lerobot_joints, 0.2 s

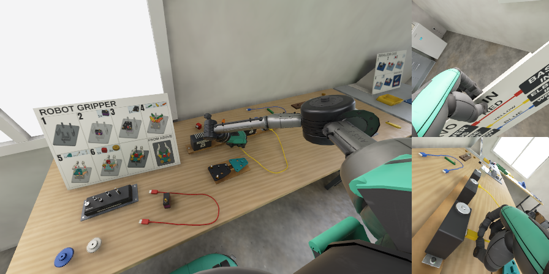R joints 82 43 -109 86 47 -104 147, 493 -366 26, 5 -29 -96, -8 -96 28, 0, tips 17 38 107, 20 51 108, 7 45 63, -10 43 57, -22 42 51. L joints 97 140 -56 113 86 -100 32, 104 623 380, -7 -14 -99, -45 -88 15, 0, tips 14 -38 124, 19 -51 125, 4 -51 124, -13 -50 122, -27 -54 109. Torso joints 295. Base. Camera 111 -32 535, 66 -29 -69, -38 -93 3
{"right_j1.pos": 81.7, "right_j2.pos": 43.1, "right_j3.pos": -108.5, "right_j4.pos": 86.2, "right_j5.pos": 47.1, "right_j6.pos": -104.5, "right_j7.pos": 146.6, "right_grip.pos": 0, "right_thumb_x.pos": 17.0, "right_thumb_y.pos": 38.4, "right_thumb_z.pos": 107.1, "right_index_x.pos": 20.3, "right_index_y.pos": 51.2, "right_index_z.pos": 108.1, "right_middle_x.pos": 6.6, "right_middle_y.pos": 45.0, "right_middle_z.pos": 63.4, "right_ring_x.pos": -9.7, "right_ring_y.pos": 42.7, "right_ring_z.pos": 56.5, "right_little_x.pos": -22.2, "right_little_y.pos": 41.6, "right_little_z.pos": 50.9, "left_j1.pos": 96.9, "left_j2.pos": 140.1, "left_j3.pos": -56.1, "left_j4.pos": 112.6, "left_j5.pos": 85.7, "left_j6.pos": -100.1, "left_j7.pos": 32.1, "left_grip.pos": 0, "left_thumb_x.pos": 14.2, "left_thumb_y.pos": -38.4, "left_thumb_z.pos": 124.0, "left_index_x.pos": 19.1, "left_index_y.pos": -51.3, "left_index_z.pos": 125.2, "left_middle_x.pos": 4.2, "left_middle_y.pos": -51.5, "left_middle_z.pos": 124.4, "left_ring_x.pos": -12.6, "left_ring_y.pos": -50.2, "left_ring_z.pos": 121.6, "left_little_x.pos": -27.2, "left_little_y.pos": -53.8, "left_little_z.pos": 108.8, "t1.pos": 295.1, "forward.pos": 0.0, "left.pos": 0.0, "turn_left.pos": 0.0}

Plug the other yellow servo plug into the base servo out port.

{"right_j1.pos": 81.4, "right_j2.pos": 42.8, "right_j3.pos": -106.9, "right_j4.pos": 84.2, "right_j5.pos": 49.5, "right_j6.pos": -104.2, "right_j7.pos": 146.1, "right_grip.pos": 0, "right_thumb_x.pos": 17.9, "right_thumb_y.pos": 44.1, "right_thumb_z.pos": 104.2, "right_index_x.pos": 20.6, "right_index_y.pos": 45.7, "right_index_z.pos": 104.7, "right_middle_x.pos": 6.6, "right_middle_y.pos": 45.0, "right_middle_z.pos": 63.5, "right_ring_x.pos": -9.8, "right_ring_y.pos": 42.7, "right_ring_z.pos": 56.7, "right_little_x.pos": -21.3, "right_little_y.pos": 41.5, "right_little_z.pos": 51.3, "left_j1.pos": 96.8, "left_j2.pos": 140.1, "left_j3.pos": -55.9, "left_j4.pos": 112.6, "left_j5.pos": 85.8, "left_j6.pos": -100.2, "left_j7.pos": 32.2, "left_grip.pos": 0, "left_thumb_x.pos": 16.2, "left_thumb_y.pos": -55.8, "left_thumb_z.pos": 117.0, "left_index_x.pos": 19.5, "left_index_y.pos": -37.6, "left_index_z.pos": 119.3, "left_middle_x.pos": 4.4, "left_middle_y.pos": -49.5, "left_middle_z.pos": 123.3, "left_ring_x.pos": -12.2, "left_ring_y.pos": -48.1, "left_ring_z.pos": 120.7, "left_little_x.pos": -27.2, "left_little_y.pos": -53.7, "left_little_z.pos": 108.8, "t1.pos": 295.1, "forward.pos": 0.1, "left.pos": 0.0, "turn_left.pos": 0.0}
